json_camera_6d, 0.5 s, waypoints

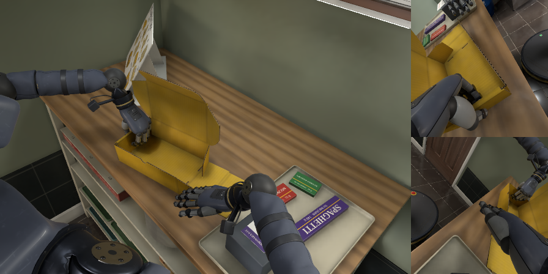R 8 225 844, -5 74 67, -85 -39 37, 29, tips 55 104 74, 26 142 99, 4 154 102, -18 145 97, -39 121 88. L -243 18 1086, -22 63 74, -80 -55 24, 4, tips 15 -32 123, 19 -51 122, 4 -51 122, -12 -51 120, -28 -54 109. Base. Camera 1653, 3 -75 -66
{"right": {"position": [0.008, 0.225, 0.844], "rotation": [-0.532, 0.551, -0.643, -0.845, -0.390, 0.365], "gripper": 0.029, "thumb": [0.055, 0.104, 0.074], "index": [0.026, 0.142, 0.099], "middle": [0.004, 0.154, 0.102], "ring": [-0.018, 0.145, 0.097], "little": [-0.039, 0.121, 0.088]}, "left": {"position": [-0.243, 0.018, 1.086], "rotation": [-0.558, 0.544, -0.627, -0.801, -0.550, 0.236], "gripper": 0.004, "thumb": [0.015, -0.032, 0.123], "index": [0.019, -0.051, 0.122], "middle": [0.004, -0.051, 0.122], "ring": [-0.012, -0.051, 0.120], "little": [-0.028, -0.054, 0.109]}, "base": [0.000, 0.000, 0.000]}

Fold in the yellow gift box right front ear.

{"right": {"position": [0.000, 0.242, 0.864], "rotation": [-0.532, 0.547, -0.646, -0.845, -0.392, 0.365], "gripper": 0.029, "thumb": [0.055, 0.104, 0.075], "index": [0.027, 0.143, 0.097], "middle": [0.004, 0.154, 0.102], "ring": [-0.018, 0.145, 0.097], "little": [-0.040, 0.122, 0.085]}, "left": {"position": [-0.245, 0.027, 1.097], "rotation": [-0.557, 0.535, -0.635, -0.799, -0.555, 0.234], "gripper": 0.000, "thumb": [0.019, -0.065, 0.108], "index": [0.020, -0.038, 0.117], "middle": [0.004, -0.047, 0.120], "ring": [-0.012, -0.050, 0.120], "little": [-0.028, -0.054, 0.109]}, "base": [0.000, 0.000, 0.000]}
